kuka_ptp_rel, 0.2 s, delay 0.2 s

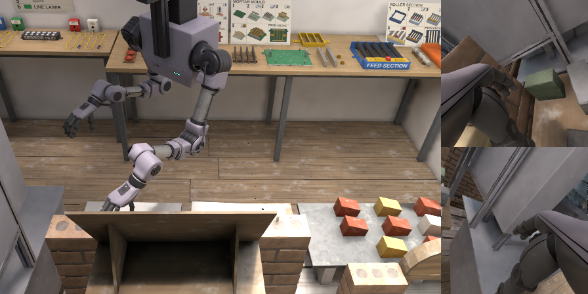R joints -28 1 138 0 -53 0, 372 -272 192, 34 0 -94, 94 0 34, 96, tips 15 -12 123, 26 105 124, 5 106 125, -16 106 122, -40 102 103. L joints 18 -2 101 10 -73 -20, 591 225 194, 17 1 -99, -93 33 -16, 84, tips 15 3 125, 25 -96 126, 5 -96 126, -15 -97 122, -38 -95 107. Torso joints 458. Base. Camera 1156 1075 1297, -63 -46 -63, -61 79 3

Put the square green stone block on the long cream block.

L: PTP_REL {A1 4.76, A2 -1.97, A3 -8.92, A4 -0.19, A5 2.01, A6 -8.23}
L: GRIP(84.4)
